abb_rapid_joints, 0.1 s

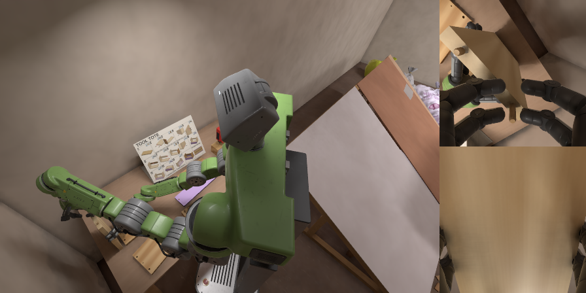R joints -16 10 37 17 132 -58 159, 631 142 184, 51 86 3, -86 51 0, 126, tips 18 -76 144, 18 76 144, -18 76 145, -18 -76 145. L joints -6 40 46 21 51 -136 -103, 661 132 291, 0 0 -100, 94 33 0, 15, tips 18 16 130, 18 -15 130, -18 -16 131, -18 17 130. Torso joints 808. Base. Camera 42 391 1158, 13 -67 -74, -97 -23 3
T_ROB_R: MoveAbsJ [-16.3,10.4,37.0,17.2,132.0,-58.0,159.3], vmax, fine, tool0;
T_ROB_R: g_MoveTo 126.1;
T_ROB_R: Set_thumb [18.0,-76.0,144.4];
T_ROB_R: Set_index [18.4,76.5,144.2];
T_ROB_R: Set_middle [-18.4,76.2,144.5];
T_ROB_R: Set_ring [-18.4,-75.9,144.6];
T_ROB_L: MoveAbsJ [-6.5,40.1,45.8,21.1,50.8,-135.8,-103.5], vmax, fine, tool0;
T_ROB_L: g_MoveTo 15.1;
T_ROB_L: Set_thumb [18.4,15.7,130.5];
T_ROB_L: Set_index [18.4,-15.4,130.4];
T_ROB_L: Set_middle [-18.4,-16.0,130.8];
T_ROB_L: Set_ring [-18.4,16.5,130.4];
Set_torso [808.0];
Set_base [0.0,0.0,0.0];

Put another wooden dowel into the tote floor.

T_ROB_R: MoveAbsJ [-16.3,10.7,36.6,17.1,132.2,-58.1,159.1], vmax, fine, tool0;
T_ROB_R: g_MoveTo 121.1;
T_ROB_R: Set_thumb [18.3,-54.0,150.4];
T_ROB_R: Set_index [19.4,46.0,151.2];
T_ROB_R: Set_middle [-18.4,33.2,152.5];
T_ROB_R: Set_ring [-18.4,-37.9,152.6];
T_ROB_L: MoveAbsJ [-6.5,40.2,45.9,21.0,50.9,-135.9,-103.4], vmax, fine, tool0;
T_ROB_L: g_MoveTo 15.6;
T_ROB_L: Set_thumb [18.4,15.9,130.5];
T_ROB_L: Set_index [18.4,-15.9,130.4];
T_ROB_L: Set_middle [-18.4,-16.6,130.8];
T_ROB_L: Set_ring [-18.4,16.0,130.5];
Set_base [0.1,0.0,0.0];
